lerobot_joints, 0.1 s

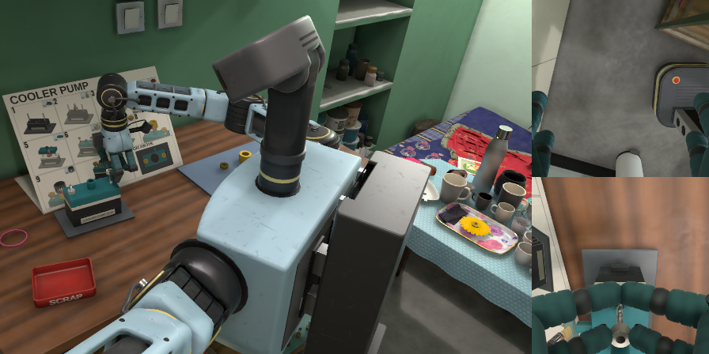R joints 79 38 -73 79 -101 98 66, 555 -215 112, 0 0 -100, -89 45 0, 0, tips 18 -6 108, 19 7 108, -19 14 109, -19 -14 109. L joints 30 119 -27 112 -64 86 -83, 337 472 221, 0 0 -100, 0 -100 0, 112, tips 19 66 131, 19 -66 131, -19 -66 131, -19 66 131. Torso joints 642. Base. Camera -160 576 811, 32 -78 -55, -89 -44 11
{"right_j1.pos": 79.2, "right_j2.pos": 37.7, "right_j3.pos": -73.1, "right_j4.pos": 78.7, "right_j5.pos": -100.7, "right_j6.pos": 98.3, "right_j7.pos": 65.9, "right_grip.pos": 0, "right_thumb_x.pos": 18.5, "right_thumb_y.pos": -5.8, "right_thumb_z.pos": 108.3, "right_index_x.pos": 18.6, "right_index_y.pos": 6.8, "right_index_z.pos": 108.1, "right_middle_x.pos": -18.6, "right_middle_y.pos": 13.6, "right_middle_z.pos": 108.6, "right_ring_x.pos": -18.6, "right_ring_y.pos": -13.5, "right_ring_z.pos": 108.8, "left_j1.pos": 30.4, "left_j2.pos": 119.2, "left_j3.pos": -27.4, "left_j4.pos": 111.9, "left_j5.pos": -64.5, "left_j6.pos": 86.4, "left_j7.pos": -83.3, "left_grip.pos": 100, "left_thumb_x.pos": 18.6, "left_thumb_y.pos": 66.1, "left_thumb_z.pos": 131.0, "left_index_x.pos": 18.6, "left_index_y.pos": -66.1, "left_index_z.pos": 131.0, "left_middle_x.pos": -18.6, "left_middle_y.pos": -66.1, "left_middle_z.pos": 131.0, "left_ring_x.pos": -18.6, "left_ring_y.pos": 66.1, "left_ring_z.pos": 131.0, "t1.pos": 642.4, "forward.pos": 0.0, "left.pos": 0.0, "turn_left.pos": 0.0}

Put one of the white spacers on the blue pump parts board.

{"right_j1.pos": 79.4, "right_j2.pos": 40.3, "right_j3.pos": -72.5, "right_j4.pos": 80.7, "right_j5.pos": -100.0, "right_j6.pos": 99.1, "right_j7.pos": 65.4, "right_grip.pos": 0, "right_thumb_x.pos": 18.5, "right_thumb_y.pos": -5.0, "right_thumb_z.pos": 107.5, "right_index_x.pos": 18.6, "right_index_y.pos": 5.0, "right_index_z.pos": 106.6, "right_middle_x.pos": -18.6, "right_middle_y.pos": 10.9, "right_middle_z.pos": 107.2, "right_ring_x.pos": -18.6, "right_ring_y.pos": -9.8, "right_ring_z.pos": 106.4, "left_j1.pos": 30.5, "left_j2.pos": 119.3, "left_j3.pos": -27.5, "left_j4.pos": 112.0, "left_j5.pos": -64.4, "left_j6.pos": 86.4, "left_j7.pos": -83.3, "left_grip.pos": 100, "left_thumb_x.pos": 18.6, "left_thumb_y.pos": 66.1, "left_thumb_z.pos": 131.0, "left_index_x.pos": 18.6, "left_index_y.pos": -66.2, "left_index_z.pos": 131.0, "left_middle_x.pos": -18.6, "left_middle_y.pos": -66.2, "left_middle_z.pos": 131.0, "left_ring_x.pos": -18.6, "left_ring_y.pos": 66.2, "left_ring_z.pos": 131.0, "t1.pos": 642.4, "forward.pos": 0.1, "left.pos": 0.0, "turn_left.pos": 0.0}
